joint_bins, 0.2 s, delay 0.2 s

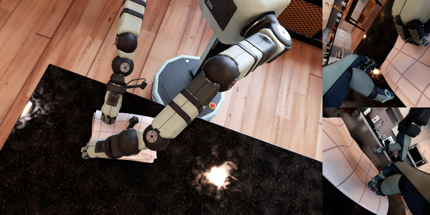R joints 96 -6 69 58 20 7 -72, 625 189 940, 29 22 -93, 59 73 35, 0, tips 11 46 99, 17 38 104, 3 38 105, -11 38 102. L joints 115 9 -16 50 -35 -30 -20, 691 277 965, 2 14 -99, -84 54 6, 69, tips 13 0 104, 17 -82 105, 4 -81 105, -11 -82 103. Torso joints 712. Camera 664 410 1765, -25 -22 -94, -89 44 13

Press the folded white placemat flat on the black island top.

127 128 130 128 129 129 126 2 128 128 128 128 128 128 128 128 128 128 128 128 144 134 119 146 112 120 125 254 128 128 128 128 127 128 128 128 128 128 127 128 129
